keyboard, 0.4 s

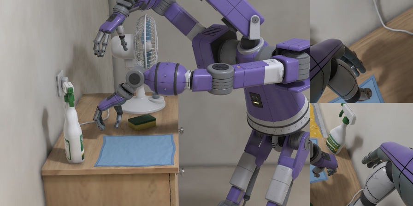R -173 442 1890, 0 100 0, -74 0 -68, 96, tips 15 -12 123, 21 106 124, 4 106 125, -13 107 122. L -195 692 1769, -4 100 7, 100 4 -2, 32, tips 15 -23 124, 21 -71 126, 4 -70 125, -12 -71 122. Camera 1693, -1 33 94, 100 4 0

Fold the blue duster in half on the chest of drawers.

L> a1 f4
